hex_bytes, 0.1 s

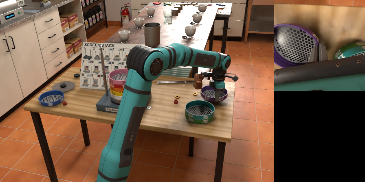R 397 831 1332, 0 100 0, -6 0 -100, 3. Base. Camera 876, -3 49 87, 100 6 0

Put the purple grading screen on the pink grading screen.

70E8747368028007D2FFF800800800
